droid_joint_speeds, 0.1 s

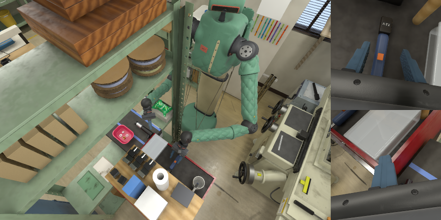R joints 11 7 -8 106 -138 69 -37, 787 -87 93, 54 63 -56, 75 -66 -1, 0. L joints 33 34 -43 100 21 -72 -136, 873 222 101, 63 1 -78, 1 -100 0, 56. Torso joints 936. Camera 1167 417 1355, -40 -35 -85, -62 78 -3

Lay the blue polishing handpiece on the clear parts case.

[0.00, 0.00, 0.00, 0.00, 0.00, 0.00, 0.00, 1.00, -0.02, -0.01, 0.00, 0.00, -0.10, 0.00, 0.07, 0.49, 0.000]
